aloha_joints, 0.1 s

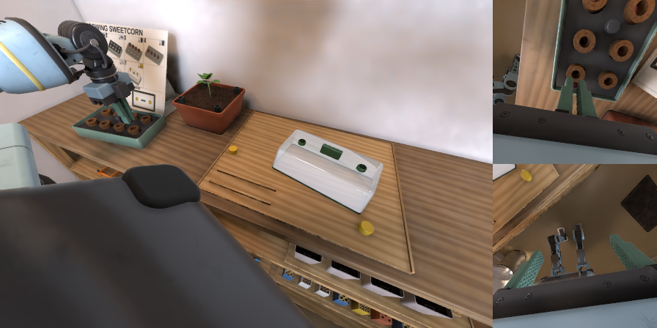R joints 137 32 -59 120 -57 115 -81, 339 -136 271, 0 0 -100, 0 -100 0, 110. L joints 110 113 -74 99 -84 94 -73, 266 668 92, 0 -1 -100, 87 50 -1, 8. Torso joints 332. Base. Head 46 48. Camera 193 57 411, 47 48 -74, 72 -70 0
[1.920, 1.977, -1.289, 1.725, -1.467, 1.647, -1.282, 0.07, 2.388, 0.564, -1.026, 2.102, -0.990, 2.008, -1.408, 1.00, 0.332, 0.000, 0.000, 0.000, 0.798, 0.831]

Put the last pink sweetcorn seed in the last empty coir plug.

[1.906, 1.979, -1.329, 1.724, -1.474, 1.594, -1.289, 0.05, 2.388, 0.564, -1.026, 2.103, -0.989, 2.009, -1.408, 1.00, 0.332, 0.000, 0.000, 0.000, 0.798, 0.831]
